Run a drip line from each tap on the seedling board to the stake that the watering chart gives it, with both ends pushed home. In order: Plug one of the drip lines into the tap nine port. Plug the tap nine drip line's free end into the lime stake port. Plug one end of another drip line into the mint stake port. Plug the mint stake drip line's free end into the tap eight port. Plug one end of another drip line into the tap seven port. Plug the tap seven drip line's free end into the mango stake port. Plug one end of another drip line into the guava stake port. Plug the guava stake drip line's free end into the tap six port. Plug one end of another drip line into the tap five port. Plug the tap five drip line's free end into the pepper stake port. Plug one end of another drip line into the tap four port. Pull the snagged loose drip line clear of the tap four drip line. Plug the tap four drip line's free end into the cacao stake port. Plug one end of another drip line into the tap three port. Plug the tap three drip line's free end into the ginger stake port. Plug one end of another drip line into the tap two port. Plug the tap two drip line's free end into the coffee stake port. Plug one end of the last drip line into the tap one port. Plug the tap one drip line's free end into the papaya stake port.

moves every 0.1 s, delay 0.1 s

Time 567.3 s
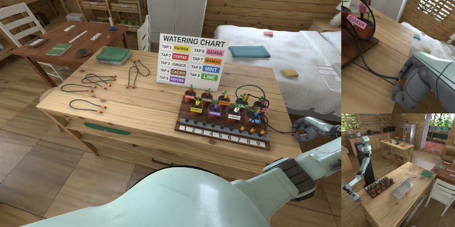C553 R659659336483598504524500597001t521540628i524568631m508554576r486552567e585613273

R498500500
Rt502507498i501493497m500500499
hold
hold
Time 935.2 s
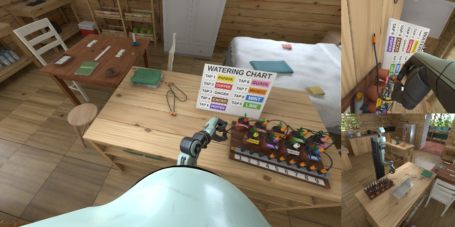C553 R571656338593538498505494600000t523541629i524567631m508554575r487552567e497667232

R517501494493501493500t501509496i501492496
R512501494495501495500
R508501496496501496500
hold
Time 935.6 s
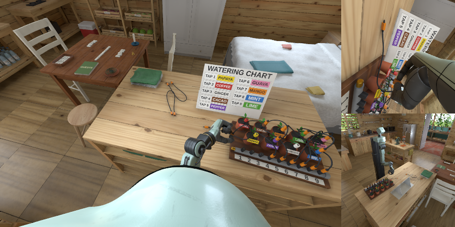C553 R578656335596529493506503600000t523541629i524567632m508554576r487552567e497667233

R501500500
hold
hold
R502500499500499501500
R505499497499499502500
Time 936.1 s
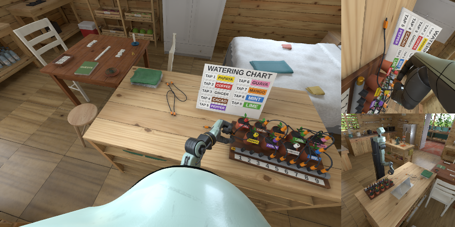C553 R579656335596527493506504600000t523541629i524567632m508554576r487552567e497667233

R509498496497498503500
R511498495497497503500
R514498493497496504500i502491495
R516498491496495505500t501511495i502490494
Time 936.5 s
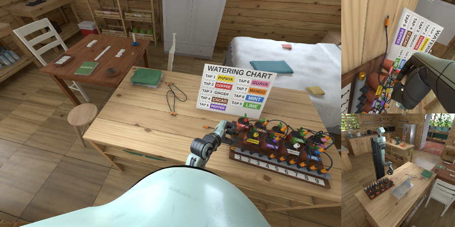C553 R583656333595531495502508600000t523541629i524567632m508554576r487552567e496667234

R517498491496495504500t502513494i503488493
R517499491497494503500t502514493i503487492
R517499491497493503500t502516492i503485491
R516499491497493502500t502517491i501483489
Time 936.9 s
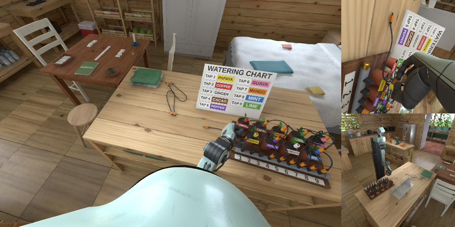C553 R590656329593537502493514599000t524542629i528567632m508554576r487552567e496667237

R517499491498493501500
R517500491498492501500t502516492i503485491
R517501491499492500500t502514492i503486491m500500499
R516502490499492500500t501510494i501490494
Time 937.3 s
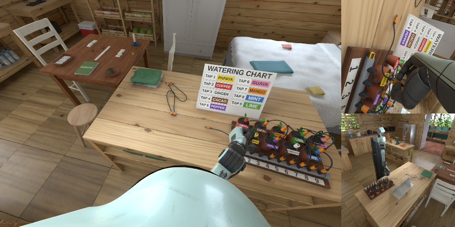C553 R597655326592538512480517597000t524542629i526567632m508554576r487552567e497667240

R516503490500491499500t501508496i499492495
R517503491501491498500
R518503491501491498500
R517504492502491498500
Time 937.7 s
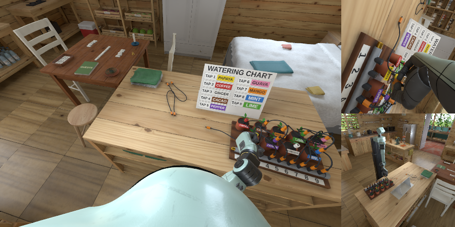C553 R605657322590536525467517593000t523541629i524567631m508554575r487552567e499667242

R517507492504491498500
R517508492504490498500
R516510492505491498500
R514511494506492498500
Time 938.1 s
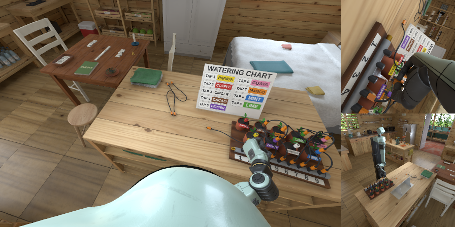C553 R612659319586532540454513588000t523541629i524567631m508554575r487552567e504667244

R511510496506493498500
R509509496505494499500
R506507497504496499500
R504504498503497499500
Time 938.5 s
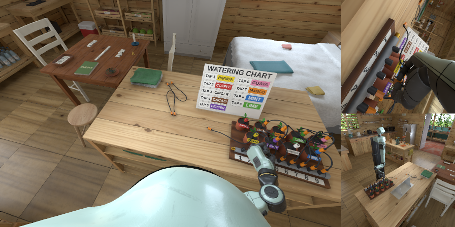C553 R616663317582526552445507583000t523541629i524567631m508554575r487552567e507667244

R502502499
hold
hold
hold
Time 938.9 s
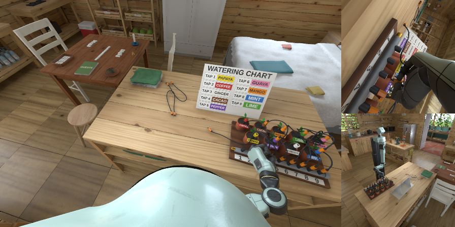C553 R617664317581524554444505582000t523541629i524567631m508554575r487552567e508667244

hold
hold
hold
hold
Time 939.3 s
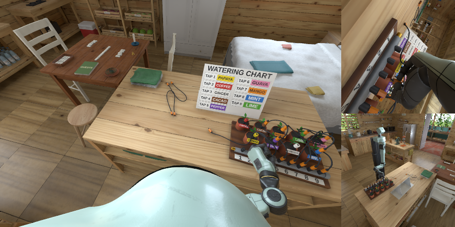C553 R617664317581524554444506582000t523541629i524567631m508554575r487552567e508667244

hold
hold
hold
hold
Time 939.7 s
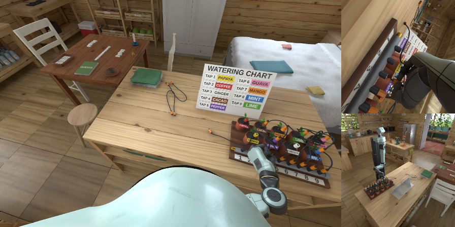C553 R617664317581524554444506582000t523541629i524567631m508554575r487552567e508667244

hold
hold
hold
hold
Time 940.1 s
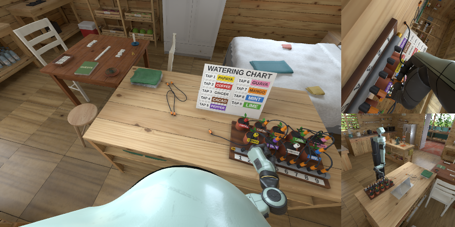C553 R617664317581524554444506582000t523541629i524567631m508554575r487552567e508667244

R500500500501500500500
R500501500
R500502500502500501500
R500501500503500501500
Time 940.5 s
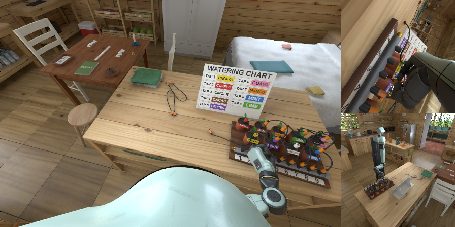C553 R617664317581524554444505583000t523541629i524567631m508554575r487552567e508667244

R500501499504501500500
R500503499504501500500
R500503499503500500500
R499503499503500500500
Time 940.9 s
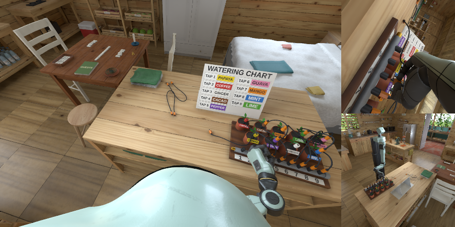C553 R617665317581521555444499583000t523541629i524567631m508554575r487552567e507667244

R499503500
R500502501
R500502500
hold
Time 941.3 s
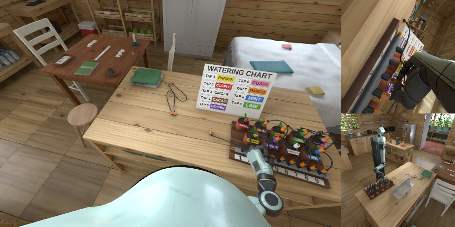C553 R617666317581520555444498583000t523541629i524567631m508554575r487552567e506667244

hold
R500500500
Rt500509495i501493496m500500501
hold
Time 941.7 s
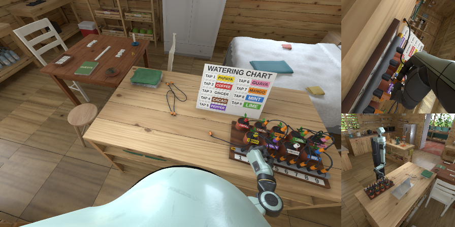C553 R617667317581520555444498583000t523541629i524567631m508554575r487552567e506667244

hold
hold
hold
hold
